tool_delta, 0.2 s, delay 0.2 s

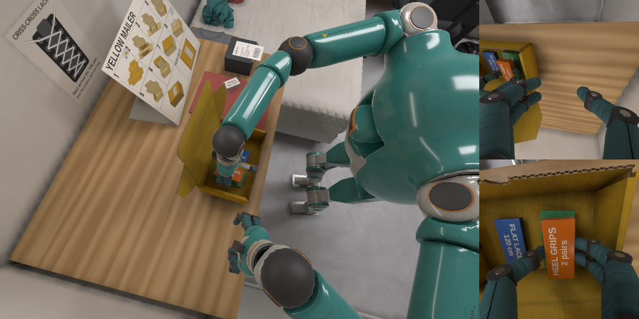R -3 674 204, 1 100 0, -31 0 -95, 34, tips 0 -25 145, 12 26 146, -12 26 147. L 20 550 3, -26 94 22, -31 13 -94, 50, tips 0 34 145, 12 -33 147, -12 -33 147. Base. Camera 741, 5 94 34, 100 -5 0

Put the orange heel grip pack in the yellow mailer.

R500500523499500500485t500512497i500490497m500489497 L500500500t500500500i500500500m500500500 B500500500
